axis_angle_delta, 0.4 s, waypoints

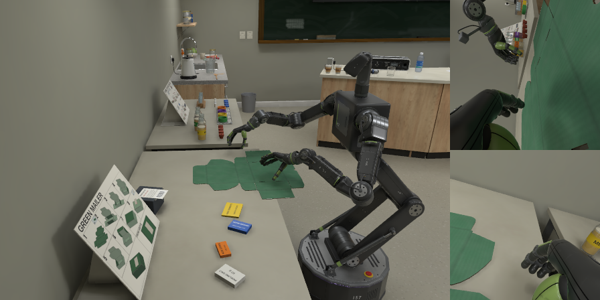R 623 -233 865, 25 28 -93, 94 -30 16, 60, tips 15 9 124, 21 84 126, 4 84 125, -13 84 122, -28 87 109. L 478 93 851, 72 3 -69, -28 93 -25, 96, tips 16 13 123, 21 -106 124, 4 -106 125, -13 -107 121, -28 -104 102. Base. Camera 753 1663 1610, -3 -93 -38, -100 4 -1

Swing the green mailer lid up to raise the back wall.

right position: 1.5 -0.4 0.3; rotation: 0.78 0.44 -0.44 17.1; gripper: 6.0; thumb: 0.0 0.0 0.0; index: 0.0 0.0 0.0; middle: 0.0 0.0 0.0; ring: 0.0 0.0 0.0; little: 0.0 -0.1 0.0
left position: -6.5 -5.9 -0.3; rotation: 0.61 -0.46 -0.64 16.6; thumb: 0.0 0.0 0.0; index: 0.0 0.0 0.0; middle: 0.0 0.0 0.0; ring: 0.0 0.1 0.1; little: 0.0 0.0 0.0
base: 0.0 0.0 0.0
